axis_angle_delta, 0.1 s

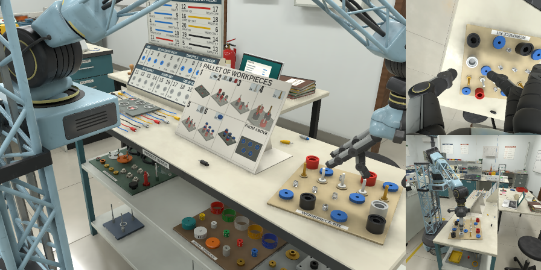R 540 -661 123, -1 1 -100, -23 97 1, 67, tips 0 -49 176, 30 124 158, 0 41 178, -30 124 158. Base. Camera -310 -841 566, 68 62 -41, 67 -74 -1

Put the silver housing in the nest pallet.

position: 0.6 -0.3 -1.8; rotation: -0.41 -0.37 0.84 1.8; gripper: 4.6; thumb: 0.0 1.2 -0.2; index: 0.0 -0.2 0.2; middle: 0.0 -2.1 -0.5; ring: 0.0 -0.2 0.2
base: 0.0 0.0 0.0
